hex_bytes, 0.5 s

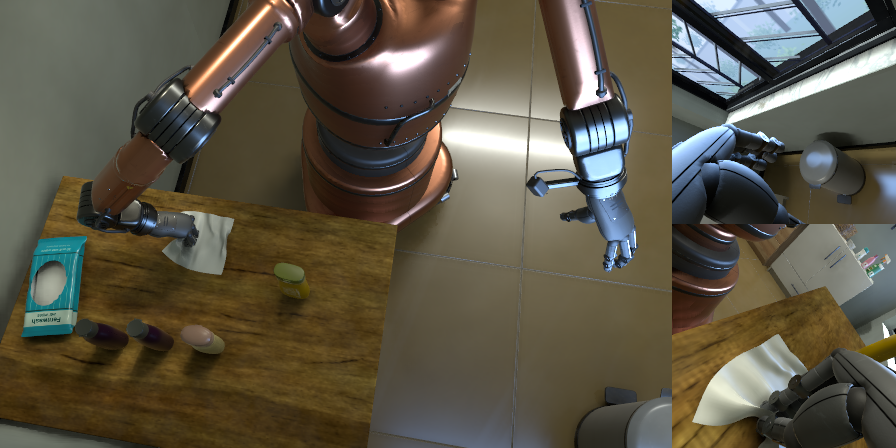R -335 1118 411, 2 100 1, 100 -2 -1, 0, tips 13 28 104, 18 38 104, 4 37 105, -11 38 102. L 373 838 292, 0 100 0, -58 0 81, 81, tips 13 10 103, 18 -89 104, 3 -89 105, -11 -90 102. Camera 1131, -2 93 36, 100 2 0

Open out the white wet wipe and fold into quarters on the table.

7FC7FB798800800800FFF800800800800800800800800800800800800800800800800800800000800800800800800800800800800800800800
